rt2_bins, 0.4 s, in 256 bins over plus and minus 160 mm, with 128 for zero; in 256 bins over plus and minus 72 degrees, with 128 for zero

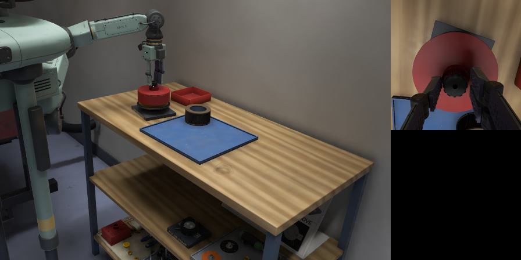R 769 3 144, 0 0 -100, 99 -13 0, 38. Base. Camera -409 -930 607, 78 47 -41, 54 -84 5

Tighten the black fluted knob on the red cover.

0 128 128 128 128 128 220 174 128 128 128
